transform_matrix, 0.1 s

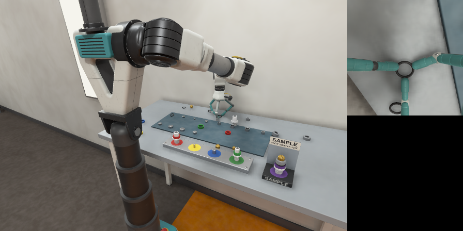R 651 -176 -23, 0 0 -100, -57 82 0, 28, tips 0 -19 163, 18 10 165, -18 10 165. Base. Camera -466 -507 561, 78 47 -42, 48 -87 -8
matrix: -0.822 -0.569 0.001 0.651 -0.569 0.822 -0.002 -0.176 0.000 -0.002 -1.000 -0.023; gripper: 0.028; thumb: 0.000 -0.019 0.163; index: 0.018 0.010 0.165; middle: -0.018 0.010 0.165
base: 0.000 0.000 0.000

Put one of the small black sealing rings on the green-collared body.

matrix: -0.822 -0.569 -0.003 0.649 -0.569 0.822 0.000 -0.176 0.003 0.002 -1.000 -0.028; gripper: 0.013; thumb: 0.000 -0.018 0.165; index: 0.014 0.008 0.164; middle: -0.014 0.008 0.165
